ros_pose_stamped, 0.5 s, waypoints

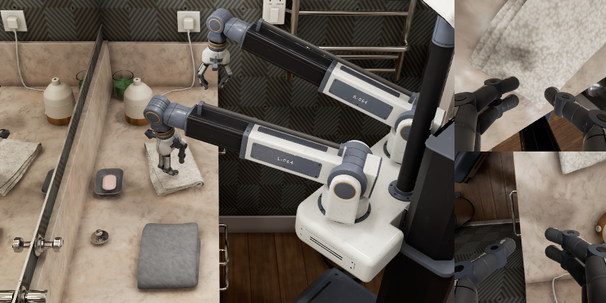R 692 55 193, 8 3 -100, 70 71 8, 34, tips 0 -26 146, 12 25 147, -12 25 147. L 559 351 85, -3 -22 -97, 18 -96 21, 29, tips 0 25 145, 12 -21 146, -12 -21 146. Camera -540 1280 1308, 53 -56 -63, -72 -70 1
right_pose: {position: {x: 0.6919, y: 0.0545, z: 0.1933}, orientation: {x: 0.383, y: 0.923, z: 0.028, w: 0.033}}
right_gripper: {position: 0.0339}
right_thumb: {thumb_x: 0.0000, thumb_y: -0.0260, thumb_z: 0.1457}
right_index: {index_x: 0.0115, index_y: 0.0249, index_z: 0.1467}
right_middle: {middle_x: -0.0115, middle_y: 0.0250, middle_z: 0.1466}
left_pose: {position: {x: 0.5592, y: 0.3514, z: 0.0847}, orientation: {x: 0.990, y: 0.089, z: -0.025, w: 0.111}}
left_gripper: {position: 0.0287}
left_thumb: {thumb_x: 0.0000, thumb_y: 0.0251, thumb_z: 0.1452}
left_index: {index_x: 0.0115, index_y: -0.0207, index_z: 0.1457}
left_middle: {middle_x: -0.0115, middle_y: -0.0207, middle_z: 0.1456}

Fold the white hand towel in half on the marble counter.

right_gripper: {position: 0.0342}
right_thumb: {thumb_x: 0.0000, thumb_y: -0.0264, thumb_z: 0.1460}
right_index: {index_x: 0.0115, index_y: 0.0252, index_z: 0.1468}
right_middle: {middle_x: -0.0115, middle_y: 0.0247, middle_z: 0.1467}
left_pose: {position: {x: 0.5568, y: 0.3627, z: 0.0843}, orientation: {x: 0.960, y: 0.274, z: -0.015, w: 0.064}}
left_gripper: {position: 0.0300}
left_thumb: {thumb_x: 0.0000, thumb_y: 0.0245, thumb_z: 0.1450}
left_index: {index_x: 0.0115, index_y: -0.0227, index_z: 0.1464}
left_middle: {middle_x: -0.0115, middle_y: -0.0227, middle_z: 0.1463}
